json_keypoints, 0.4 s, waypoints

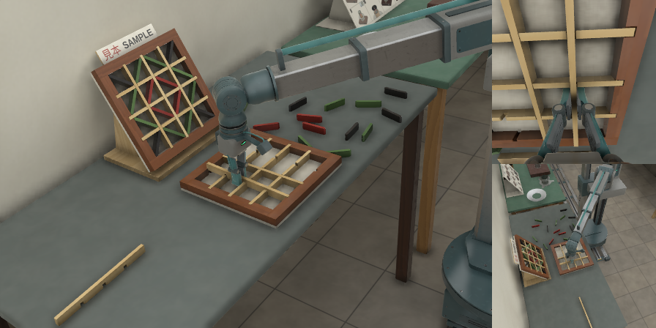R 659 -529 30, 0 0 -100, 100 1 0, 7. Camera 1592 309 910, -63 -54 -56, -61 79 -9
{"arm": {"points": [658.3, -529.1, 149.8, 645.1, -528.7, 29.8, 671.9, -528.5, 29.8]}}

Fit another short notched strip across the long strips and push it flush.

{"arm": {"points": [660.4, -530.9, 139.0, 650.5, -530.4, 19.0, 670.5, -530.3, 19.0]}}
